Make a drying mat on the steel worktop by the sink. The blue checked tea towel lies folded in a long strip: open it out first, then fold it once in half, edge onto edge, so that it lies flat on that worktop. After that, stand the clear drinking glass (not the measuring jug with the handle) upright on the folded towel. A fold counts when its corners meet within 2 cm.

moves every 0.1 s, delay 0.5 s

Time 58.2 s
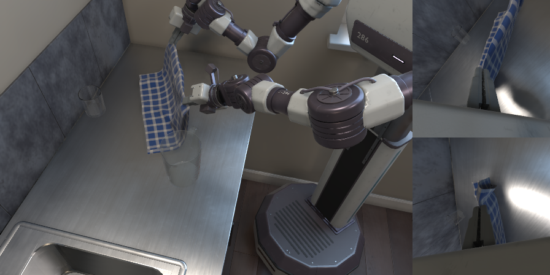C550 R467682512448585500584551517002e549666479 L482680435430558542571564529002e562611355

R540536506499499497500 L540536507500500494500
R537533505499500497500 L538533507500500495500
R533530505499500497500 L534531506499500495500
R528526504499500498500 L529526504499500496500
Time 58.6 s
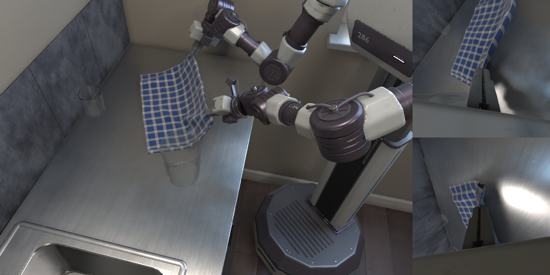C550 R485698515452588498586548516002e559671470 L500697438436564542576558528002e566620354

R523520503499500498519 L523520503500500497518
R514508502 L515509501
R507498501 L508498499
R504494500 L505494499
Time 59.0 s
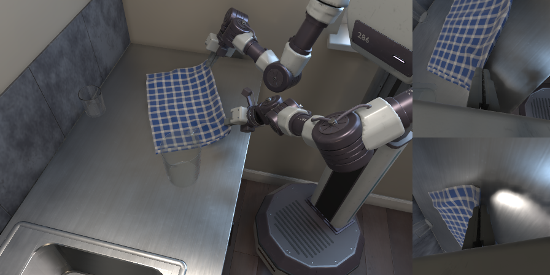C550 R502714518456590495588544516002e562671458 L517713441441569542581552528002e571631355

R504494500 L505495500
R505493500 L506494501
R506491501e510504509 L506491501
R507486501e514506514 L507486501
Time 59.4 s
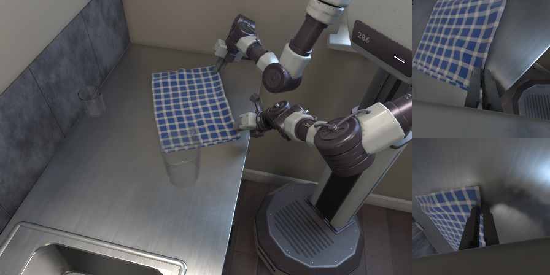C550 R508719519457590495589543516018e562671457 L523717442443571542582550528014e573634355

R507481502500500499500e517506517 L506481501500500499500
R505478501e516505518 L505477501
R503477500 L502477499
R501480500 L501480500
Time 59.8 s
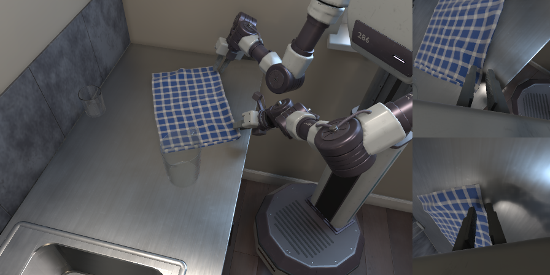C550 R509716519458590495589543516021e565672458 L525715442443571542582549528020e572633354

R501484499 L501485500
R501491499 L502491500
hold
hold
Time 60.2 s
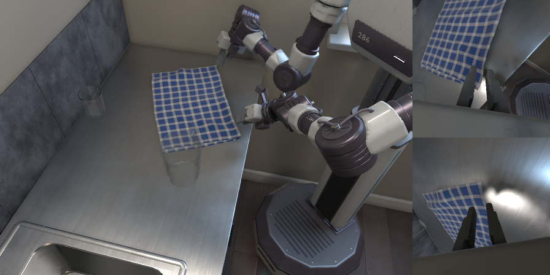C550 R511708519459591495590541516021e573675465 L526707442444572542583549528020e571629352

hold
R501499500500500499500
L501499500
R502499500 L500499500500500499500
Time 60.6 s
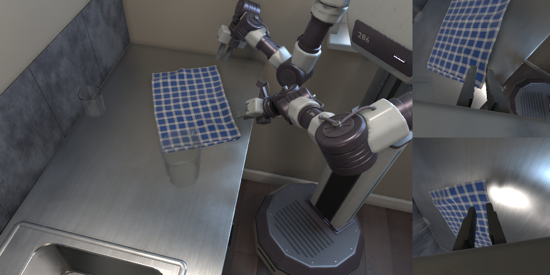C550 R511704519459591495590542516021e574675468 L526703442444572542583549528020e570627351

hold
L500500500
L501500500
hold
hold
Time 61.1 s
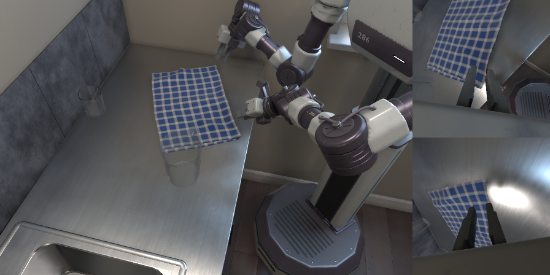C550 R511704519460591495590541516021e575675469 L526703442444572542583548528020e570627351

R500503502501499496512 L501503498501501495513
R498507506502499492500 L501508496502502490500
R496511509503499488500 L500512494503503485500
R495514510504500485500 L499515494503504482500
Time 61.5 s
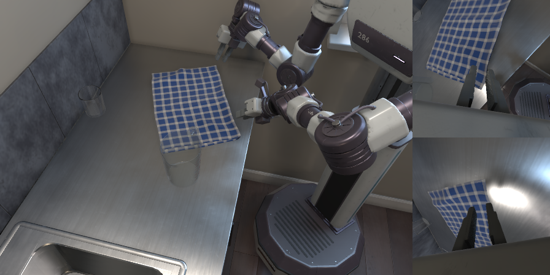C550 R511704519460591495590541516021e575675469 L526703443445572542583548528020e570627351

R495515509505499484500 L499515494503504480500
R496514509505499485500 L500514494504504480500
R498511506504499487500 L501511496504504482500
R500510504503500489500 L502510497503503486500
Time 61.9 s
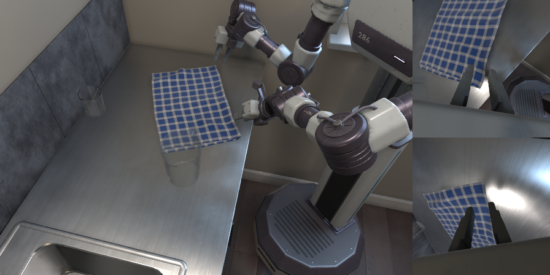C550 R510707521469595496593531518033e576675476 L526706441455577545589537526033e569626351

R501511501 L502511498502502492500
R501512500500500498500 L502513499
R502511499 L502513499
R502509499 L501510499
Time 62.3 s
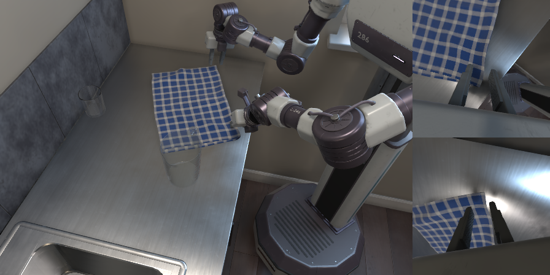C550 R508713525488599502597511520033e576673487 L525712440477583550596513523033e568624353

R501507499 L502507500
R501505500 L502504500
hold
R501500500500500500494 L502504500499500499494
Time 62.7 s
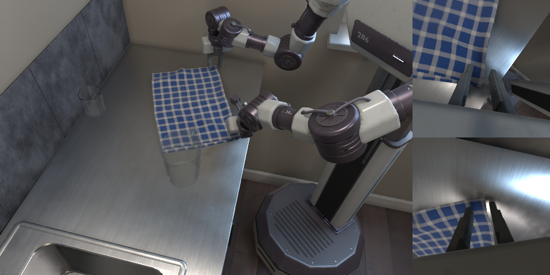C550 R507718525497600503598503520033e574672491 L525717439487584553598503521033e567626358

R499501499 L500504500
R498501499500500500487 L499504500499500499487
R497501499 L498505500
R496501499501500500490 L497505499500500500481
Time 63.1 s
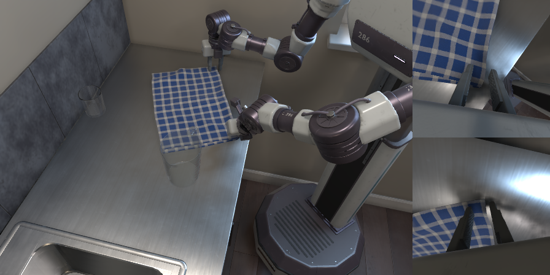C550 R508720525496600503598503520033e573672489 L525719439486584553598503521033e568627358

R496501499 L497506498
R496501499500500500492 L497506498500500499478
R497501499 L498506498
R497501499 L498505499499500499491
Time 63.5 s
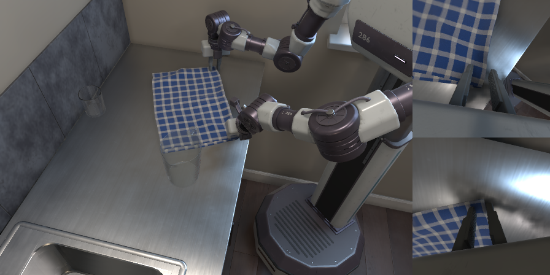C550 R507721525496600503598503520020e572672489 L524719439486584552598503521032e567627360

R498501500500500500495 L499505499499500500495
R498501500 L499505498499500500500
hold
hold
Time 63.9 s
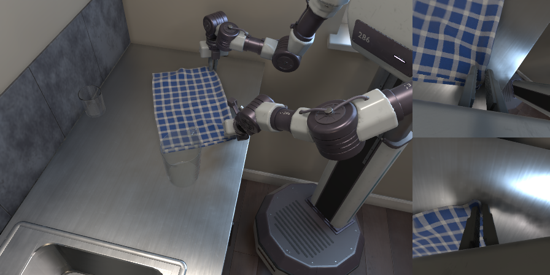C550 R505722525496600504598503520005e571672489 L522719439486584553598503521009e567627361

hold
R497494499500500502500 L497498498499499502500
R492486499499500505500 L493489496498498504500
R486473498499500508500 L487475495498498507500
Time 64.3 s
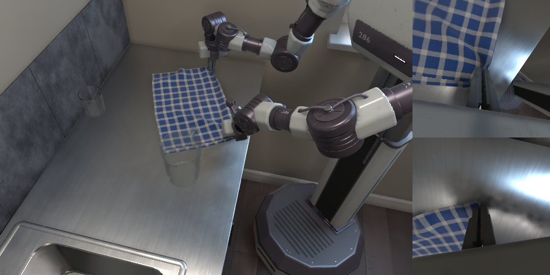C550 R504722525497600504598503520003e570672489 L521720439486584553598503520002e567627362

R481463498498500510500 L482464493498497510500
R476457496498500511500 L476458491498497512500
R471456495498500512500 L472457491498496513500
R467456495498500512500 L467457491498496513500
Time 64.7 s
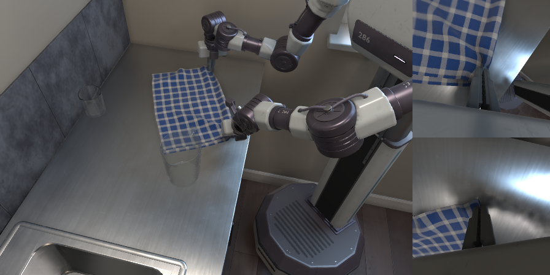C550 R502720524494600503598505520002e569672488 L520718439484584552597505522002e567626361

R464456494498500512500 L464456491499496514500
R463455494499500512500 L463456491499496514500
R463454493499500513500 L463455490498496514500
R463455493498500512500 L463456490498496513500
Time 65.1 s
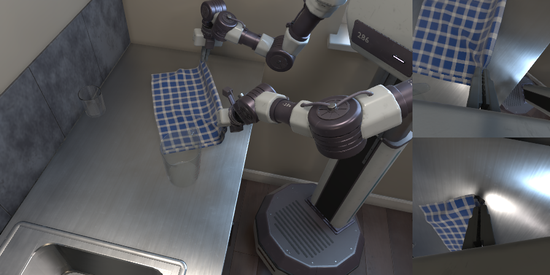C550 R494706523481598501596518520002e566671488 L511705437471582549595518525002e565620356

R462457493498500510500 L462457490499497512500
R459458493499500509500 L460459490499497511500
R459460493499500508500 L459461489499497510500
R458460492499500508500 L458461489499497510500
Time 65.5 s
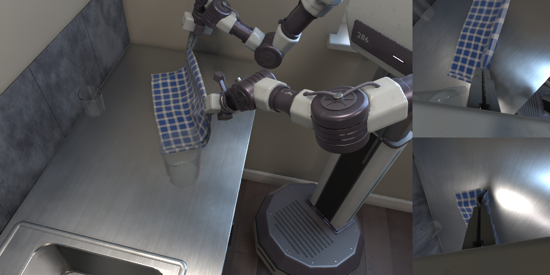C550 R479689520466594498592534519002e556667488 L496688434454576546588536529002e563611352

R458461492499500508500 L458462489499497509500
R458461492500500507500 L459462489499497508500
R459461493500500507500 L459462489500498508500
R460462492499500507500 L460462489500498508500
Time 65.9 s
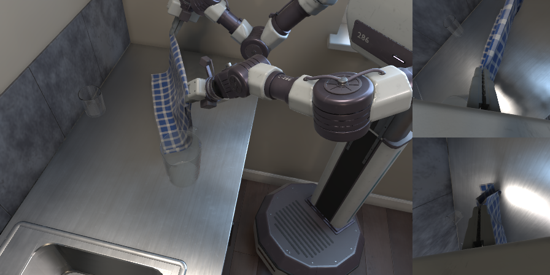C550 R463673517454589496587546518002e543661487 L480671431440568542580550532002e561603353

R463465493499500507500 L463465489499498508500
R469470494500500506500 L470471491499498507500
R477476496 L478477493500498506500
R488485498500501503500 L489487495
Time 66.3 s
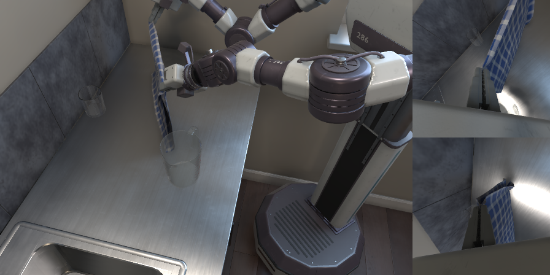C550 R443656513446584494582554518002e527648484 L460654427431560540572560535002e558594359

L498494496
hold
hold
hold
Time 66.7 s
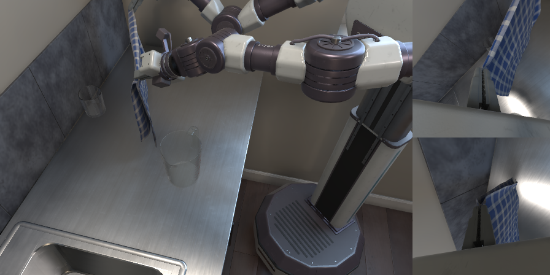C550 R431646511441580493578560518002e519639482 L448644424425555538566566535002e557591366

hold
hold
hold
hold
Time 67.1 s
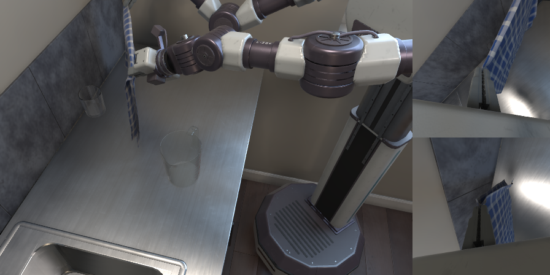C550 R429643511439579493577561517002e517636481 L446642424424553538565567536002e556591368

hold
hold
hold
hold
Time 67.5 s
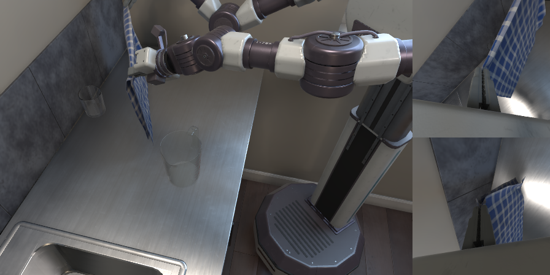C550 R429644511439579493577561517002e517636481 L446642424424553538565567536002e556591368

hold
hold
hold
hold
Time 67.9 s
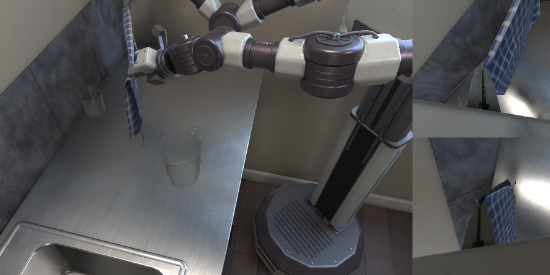C550 R429643511439579493577561517002e517636481 L446642424424553538565567537002e556591368

hold
hold
hold
hold
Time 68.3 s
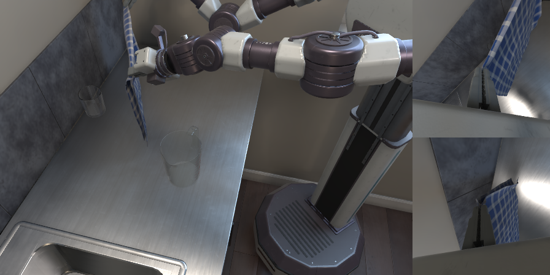C550 R429643511439579493577561517002e517636481 L446642424424553538565567537002e556591368

hold
hold
hold
hold
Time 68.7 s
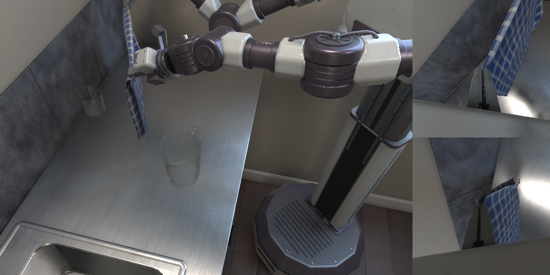C550 R429643511439579493577561517002e517636481 L446642424424553538565567536002e556591368

hold
hold
hold
hold
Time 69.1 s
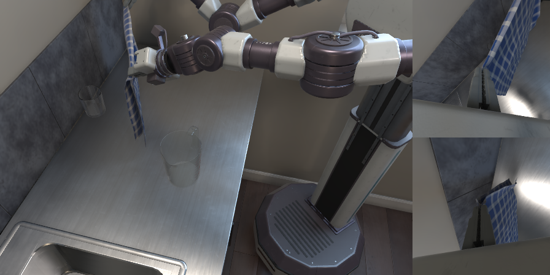C550 R429643511439579493577561517002e517636481 L446642424424553538565567536002e556591368

hold
hold
hold
hold
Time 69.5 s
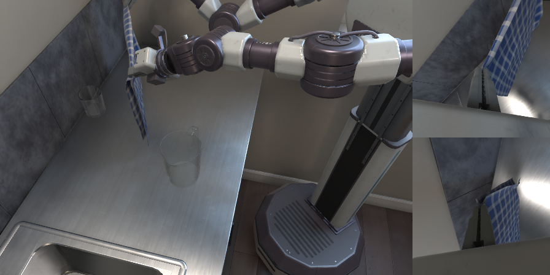C550 R429643511439579493577561517002e517636481 L446642424424553538565567537002e556591368

hold
hold
hold
hold
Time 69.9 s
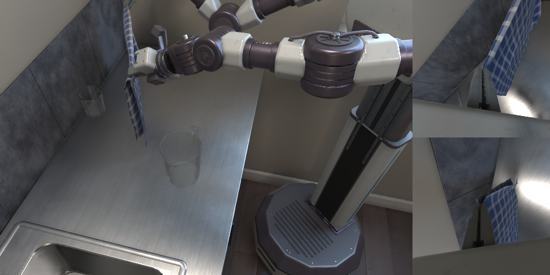C550 R429643511439579493577561517002e517636481 L446642424424553538565567536002e556591368

hold
hold
hold
hold
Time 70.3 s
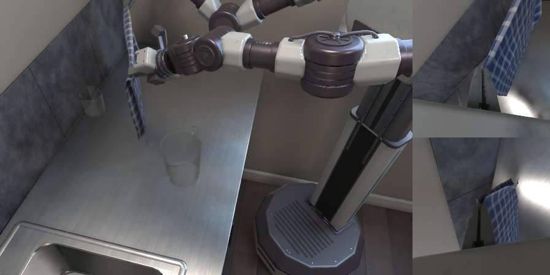C550 R429643511439579493577561517002e517636481 L446642424424553538565567537002e556591368

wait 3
R504506502501500499500 L505506498499500499500
R506513502501500498500 L507514499499500497500
R511519503502500497500 L512521501500500497500
R516522505502501497500 L517524502500500497500
R524525506502501497500 L525526502500501497500
R530526507501501497500 L531527503500501497500
